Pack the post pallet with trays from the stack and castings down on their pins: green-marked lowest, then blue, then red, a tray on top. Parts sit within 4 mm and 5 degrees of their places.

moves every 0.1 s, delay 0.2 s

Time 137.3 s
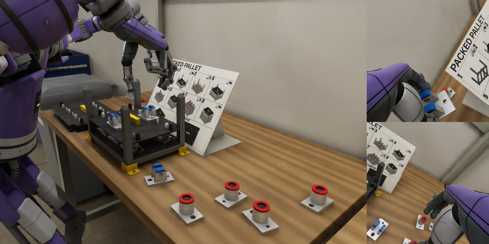C521 R481536401500600499590501544054t515512625i524581626m506581626r490540566e404522355 L469544580501600500401501490033t515477624i524428625m506428625r490457556e379520605

L486500445499494500500
L487505445500493500500
L488508446500493501500e540486489
L489510445499494501500e545482482
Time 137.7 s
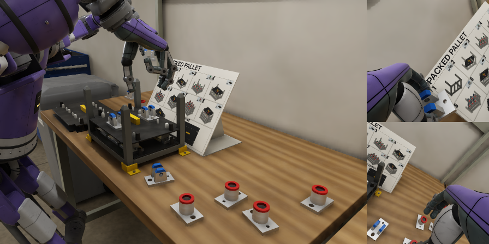C521 R481536401499600499590501544054t515512625i524581626m506581626r490540566e404522355 L463540558501600500402501480033t514477624i524428625m506428625r490457556e388517604

L490511446499494500500
L491513444500493500500
L494513445500493501500e558480460
L496513444499493501500e550469452
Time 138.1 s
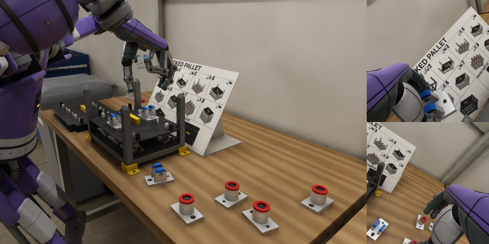C521 R481536401500600499590501544054t515512625i524581626m506581626r490540566e404522355 L458544536501600500404501471033t514477624i524428625m506428625r490457556e406510597

L497513444499493500500e542459444
L497513446500493500500e537463439
L498513445500493500500e534471434
L500514445499493500500e528479432
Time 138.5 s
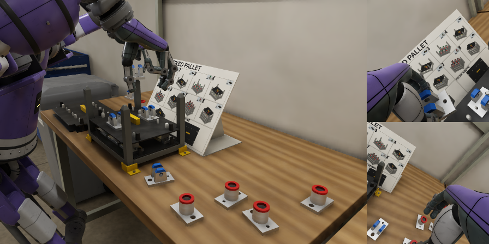C521 R481536401499600499590501544054t515512625i524581626m506581626r490540566e404522355 L456550513500600500408500461033t514477624i524428625m506428625r490457556e427499578

L502514445499494500500e524490434
L502514445499494500500e521500434
L502517447500493500500e518509437
L503518446500493500500e515516439
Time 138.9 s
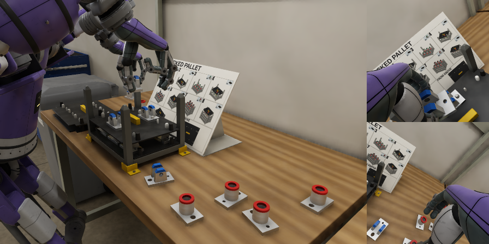C521 R481536401500600499590501544054t515512625i524581626m506581626r490540566e404522355 L456556490500600501412500452033t514477624i524428625m506428625r490457556e440489550

L503521450499494500500e512524446
Re500500500 L503525454499494499500e511536453
L502527466499495499500e509539463
L501528479499496500500e507537477
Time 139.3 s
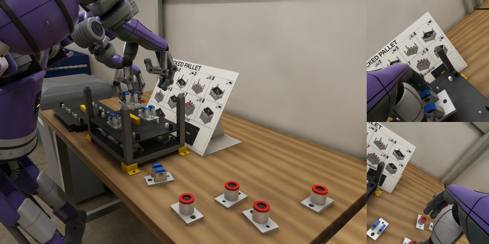C521 R481536401499600499590501544054t515512625i524581626m506581626r490540566e404522355 L457564468499600501417500444033t514477624i524428625m506428625r490457556e446496525

L501520492e504525490
L500510498500499500500e502513497
hold
hold
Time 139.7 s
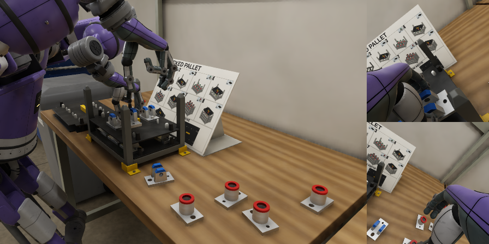C521 R481536401500600499590501544054t515512625i524581626m506581626r490540566e404522355 L458574458500600500421500439033t514477624i524428625m506428625r490457556e449510514

hold
L500505500499500498500
L500510500499499498500e502513499
L499513500e503519500
